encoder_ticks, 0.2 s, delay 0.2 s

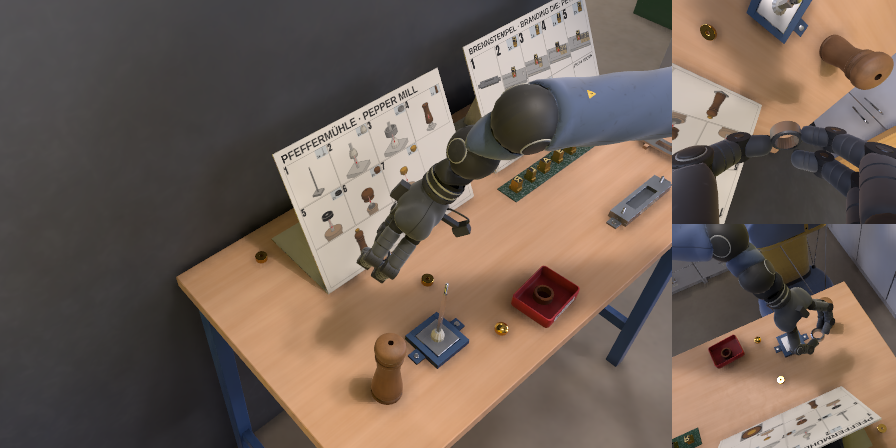R joints 128 50 -111 119 -57 13 43, 749 -153 201, 34 38 -86, -55 82 14, 26, tips 0 -25 158, 15 28 160, -15 19 158. Torso joints 530. Base. Camera 237 337 1034, 53 -43 -73, -63 -77 -1
3504,2614,784,3399,1401,2195,2539,26,0,-25,158,15,28,160,-15,19,158,530,0,0,2048

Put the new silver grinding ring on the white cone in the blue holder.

3558,2697,790,3422,1374,2355,2326,10,0,-17,155,15,18,157,-15,18,158,529,0,0,2048
